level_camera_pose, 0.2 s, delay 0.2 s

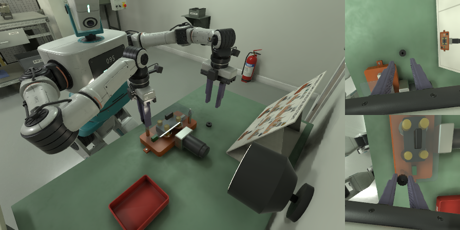R -111 461 523, 2 100 -1, 56 -2 -83, 26. L 170 433 611, 0 100 0, 71 0 -71, 40. Base. Camera 575, -1 64 77, 100 1 0
R472615381502600499556498417026 L542608403500600500571500429040 B500500500

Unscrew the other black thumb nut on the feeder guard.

R472615381502600500594498465022
